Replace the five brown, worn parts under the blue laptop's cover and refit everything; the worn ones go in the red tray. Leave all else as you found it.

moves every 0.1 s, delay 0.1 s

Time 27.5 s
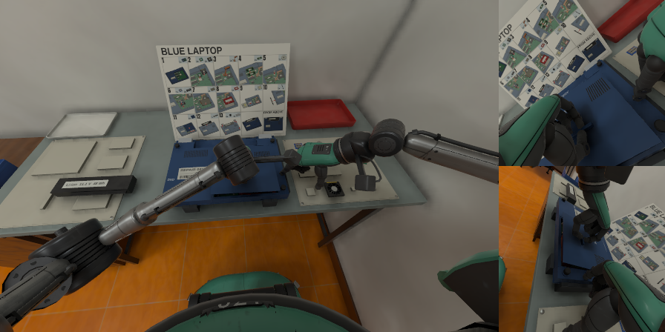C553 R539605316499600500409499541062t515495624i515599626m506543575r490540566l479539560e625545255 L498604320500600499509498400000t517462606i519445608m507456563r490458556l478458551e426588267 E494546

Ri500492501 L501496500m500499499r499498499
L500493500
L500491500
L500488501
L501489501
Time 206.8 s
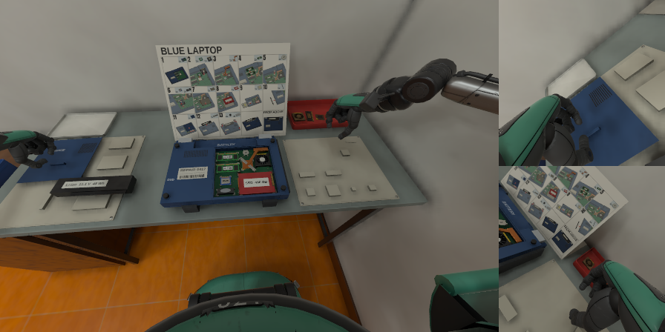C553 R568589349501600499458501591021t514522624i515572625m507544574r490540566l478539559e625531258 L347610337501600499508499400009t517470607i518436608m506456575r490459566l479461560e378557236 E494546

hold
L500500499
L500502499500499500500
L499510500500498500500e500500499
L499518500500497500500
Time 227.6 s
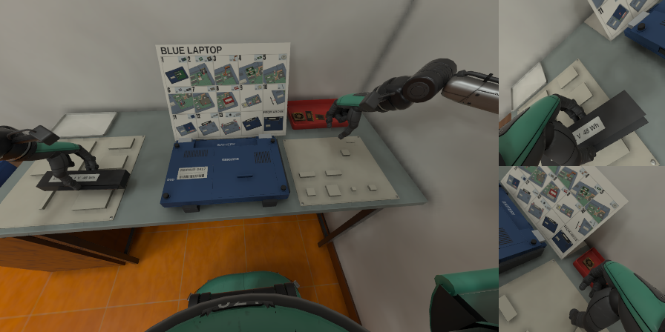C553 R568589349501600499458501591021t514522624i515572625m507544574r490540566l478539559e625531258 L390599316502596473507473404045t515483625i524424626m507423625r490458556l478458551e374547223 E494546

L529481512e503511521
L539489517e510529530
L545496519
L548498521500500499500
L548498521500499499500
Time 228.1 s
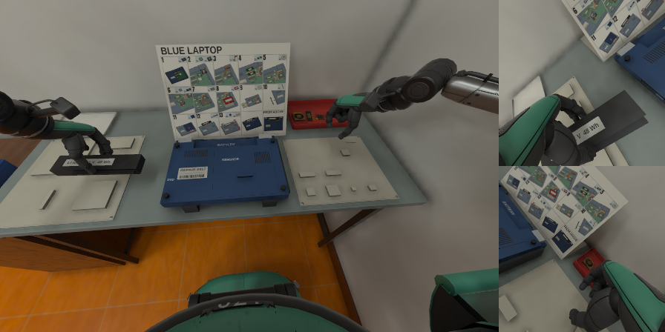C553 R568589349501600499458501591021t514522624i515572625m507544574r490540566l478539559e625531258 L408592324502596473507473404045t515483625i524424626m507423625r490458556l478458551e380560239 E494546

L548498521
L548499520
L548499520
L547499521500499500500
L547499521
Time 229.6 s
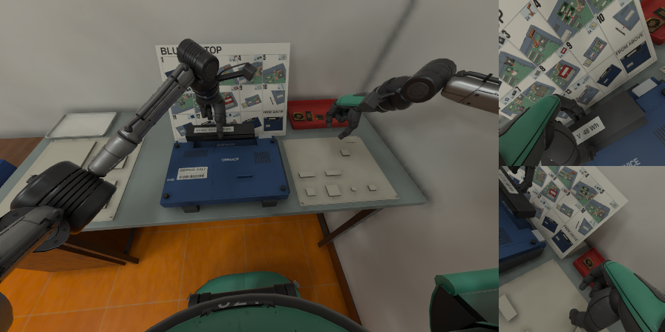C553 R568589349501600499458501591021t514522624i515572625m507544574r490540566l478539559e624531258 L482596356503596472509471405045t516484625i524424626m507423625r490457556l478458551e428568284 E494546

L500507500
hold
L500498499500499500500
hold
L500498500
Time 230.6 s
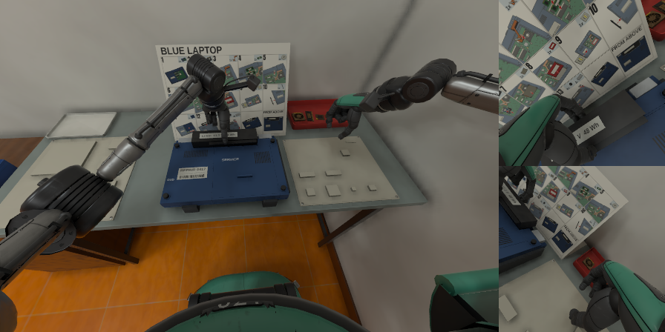C553 R568589349501600499458501591021t514522624i515572625m507544574r490540566l478539559e625531258 L482600356504596472509471405045t516484625i524424626m507423625r490457556l478458551e429570284 E494546

L500504499
L500506499
L500507500
L500508500
L500511500
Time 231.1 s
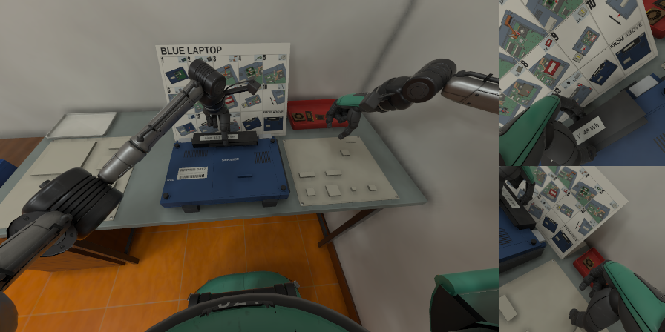C553 R568589349501600499458501591021t514522624i515572625m507544574r490540566l478539559e625531258 L482604356504596472509471405045t515484625i524424626m507424625r490457556l478458551e429571283 E494546

L500509500
hold
hold
L500500501500500500500
hold
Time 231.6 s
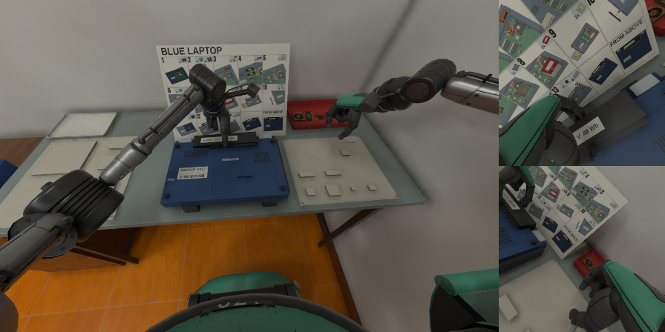C553 R568589349501600499458501591021t514522624i515572625m507544574r490540566l478539559e625531259 L482604356504596472509472404045t515484625i523424625m507424625r490457556l478458551e429571283 E494546

hold
hold
hold
L500499500
hold
hold
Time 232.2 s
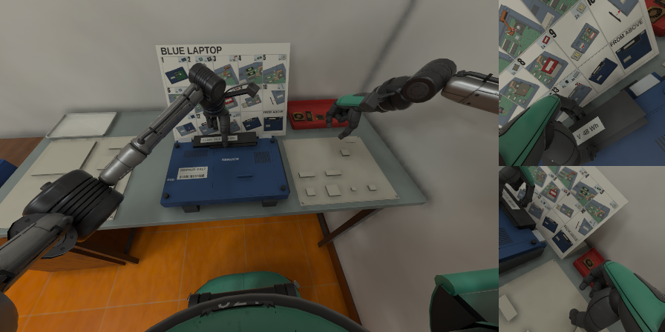C553 R568589349501600499458501591021t514522624i515572625m507544574r490540566l478539559e625531258 L482604356504596472509472404045t515484625i523424625m507424625r490457556l478458551e429571283 E494546

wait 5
Lt504469492i499514497m499514496
Lt501491499i500504499m500504499
Lt500501500i500499500m500499500
L500500500t500501500i500499500m500499500
Lt500502500i500498500m500498500
Lt500502500i500498500m500498500
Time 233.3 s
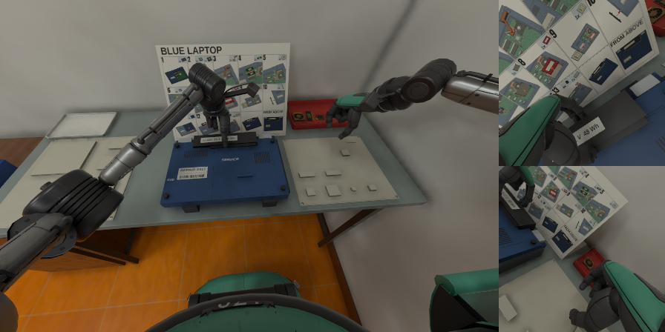C553 R568589349501600499458501591021t514522624i515572625m507544574r490540566l478539559e625531258 L482604356504596472509472404050t515487625i524422625m506422625r490457556l478458551e429571283 E494546

Lt500507499i500494500m500494500r500501502l500501501
Lt500509499i500491500m500491500r500502504l501502503
Li500494500m500494500l501502506
Lt500502500m500498500r500501506l500500504
L500497499t500498501l500501503
L500490499500501501500t500497501r500500504l500500502
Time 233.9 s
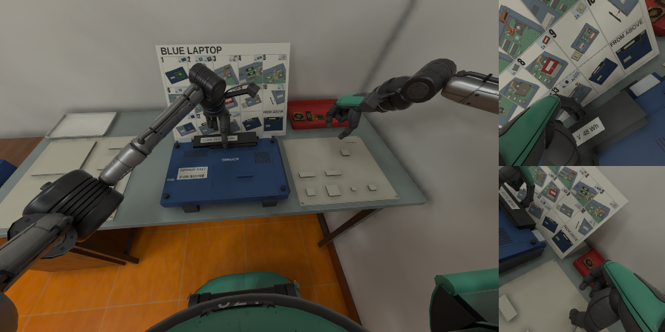C553 R568589349501600499458501591021t514522624i515572625m507544574r490540566l478539559e625531258 L482604356504596472509472404065t515494624i524414625m507414626r490459562l478460556e429571283 E494546

L500482498r500500502
L501478493500501501500r500500502l501500502
L501479487t500499500r500500502
L502489479500500501500
L502500475l500500501
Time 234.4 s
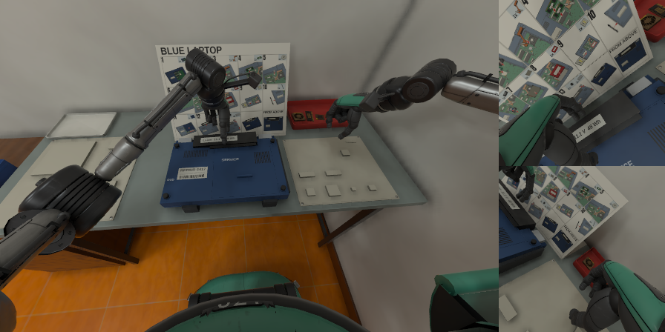C553 R568589349501600499458501591021t514522624i515572625m507544574r490540566l478539559e625531258 L482595352502596472508472404062t515492625i524414625m507415626r490459565l479461559e427570283 E494546

L501510483
L500514493
L500514499
L500516499
L500518499
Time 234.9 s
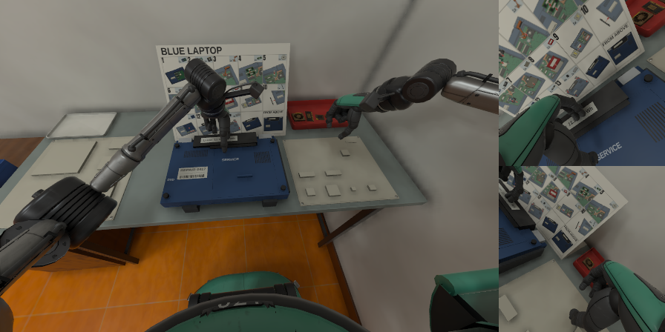C553 R568589349501600499458501591021t514522624i515572625m507544574r490540566l478539559e625531259 L483599347502597474508474404061t515492625i524416625m506415625r490459566l478461559e425574280 E494546

L499520497
Li500496501m500497501
L499517497m500496501
L499509497i500495501m500495501
L499501497i501494501
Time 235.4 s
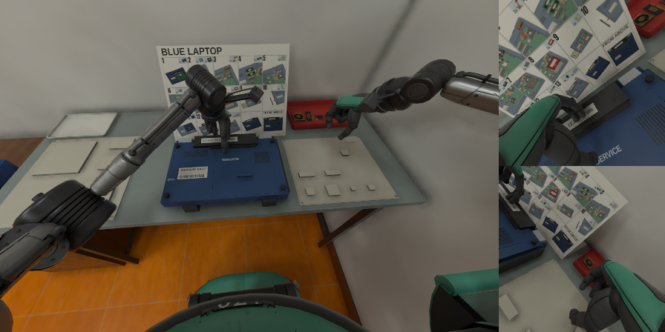C553 R568589349501600500458501591021t514522624i515572625m507544574r490540566l478539559e624531259 L483599348502597477508477403059t515492625i523418625m506417625r490459566l478461559e425574280 E494546

L499495498i501495501m500495501
R500499501 L499491499i501496501
L500492500i500499500m501500500
Li500502500m500502500
hold
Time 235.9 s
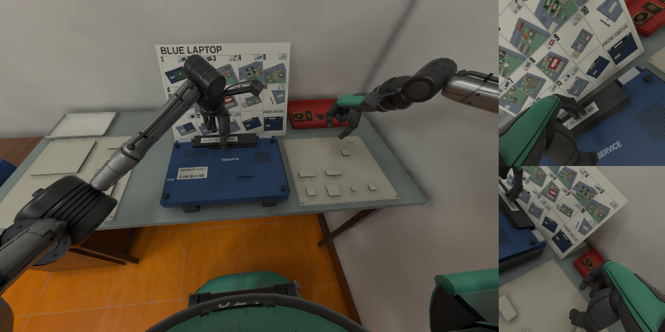C553 R568588349501600499458501591021t514522624i515572625m507544574r490540566l478539559e625531258 L483596346502596472508472404064t515492625i524412626m507412626r490459566l478461559e426573281 E494546

Li500502500m500502500
R500499500t501496500i500504500 L500496500
R500494500t501491500i500510500 L498483498
R500489500t500485500i500515500 L494472495501500500500t500505500i500496500m500496500
R500486499t500483500i500517500 L480472487504500500500t500510500i500490500m500490500e479495496
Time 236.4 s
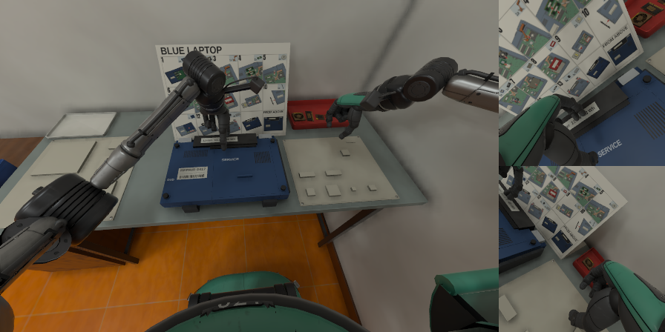C553 R568587349501600499458501591030t515516624i515578625m507544574r490540566l478539559e625530258 L482592345502596472508472404062t515492625i524414626m507414626r490459566l478461559e425571282 E494546

R499486499t500481500i500517500 L466478478506500501500t500515500i500485500m500485500
R499486499t500482499i500514500 L458482473507500501500t500516498i500484498m500483499e458501477
R499486500t500485498i500514498 L457484472507500501500e452493473
R500487500i500508498 L458484473507500501500e453490471
R500489500 L459484473507500501500m500498500e458492467
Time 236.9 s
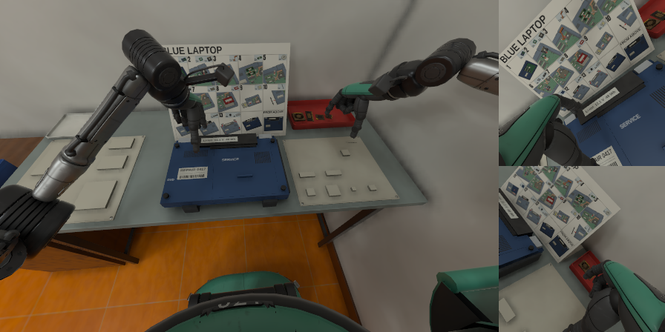C553 R568580349501600499458501591068t515490623i515603624m507544574r490540566l478539559e625529258 L464581334501599485508485402096t515511623i524398625m507395625r490459566l478461559e403569270 E494546

R501494500t500499500 L459485473507500501500i500496499
R500497500 L461485474507501501500
L469488479505501501500
L478492485503500500500
L489496493
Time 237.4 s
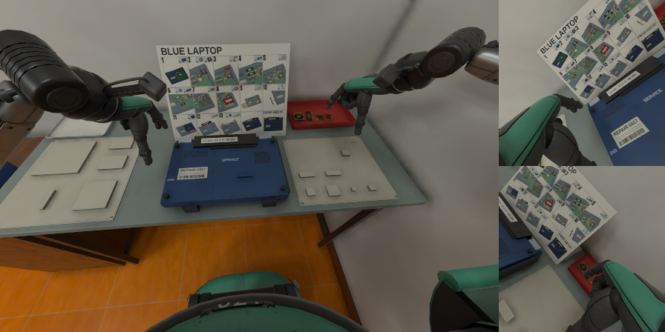C553 R568577349501600499458501591072t515488623i515605623m507544574r490540566l478539559e625529258 L444573322500600498508498400096t515512623i524394624m507393625r490459566l478461559e386564252 E494546

hold
hold
L500500500
hold
hold
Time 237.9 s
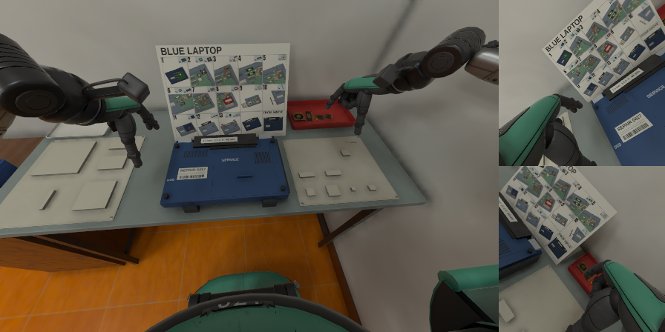C553 R568577349501600499458501591072t515488623i515605623m507544574r490540566l478539559e625529258 L443573321500600498508498400096t515512623i524394624m507393625r490459566l478461559e386564251 E494546

hold
hold
hold
hold
hold
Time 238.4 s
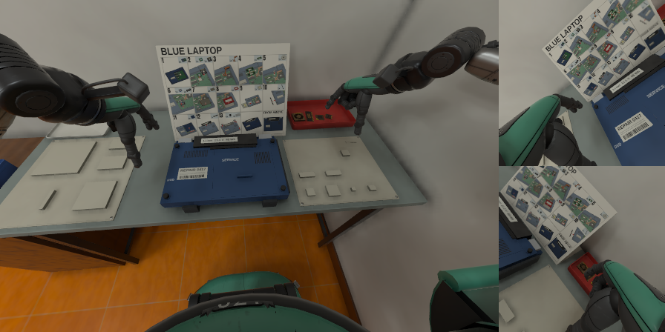C553 R568577349501600499458501591072t515488623i515605623m507544574r490540566l478539559e625529258 L443573321500600498508498400096t515512623i524394624m507393625r490459566l478461559e386564251 E494546

hold
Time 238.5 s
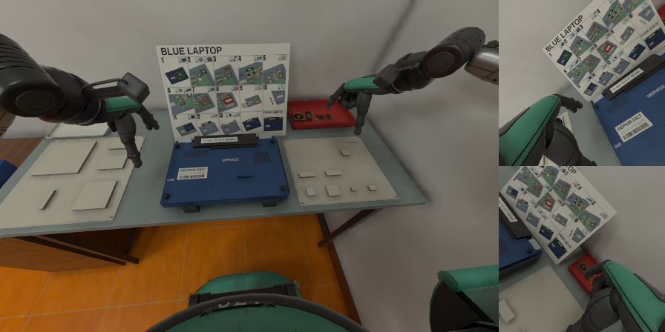C553 R568577349501600499458501591072t515488623i515605623m507544574r490540566l478539559e625529258 L443573321500600498508498400096t515512623i524394624m507393625r490459566l478461559e386564251 E494546

hold
hold
hold
hold
hold
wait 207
done
